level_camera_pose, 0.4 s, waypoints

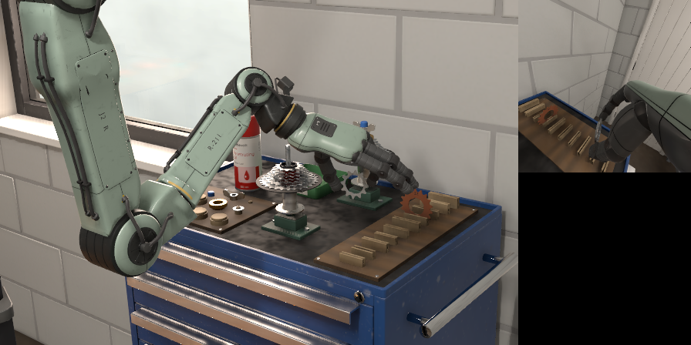R 156 513 1401, 32 90 28, 87 -16 -47, 89, tips 18 10 149, 26 76 149, 5 161 140, -20 161 128. Base. Camera 656, -2 33 94, 100 5 0
R539628600532590528587484453089t500500500i500500500m500500500r500500500 B500500500

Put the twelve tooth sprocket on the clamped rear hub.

R534617608531594514595470493074t501507500i500492498m500499500r500499500
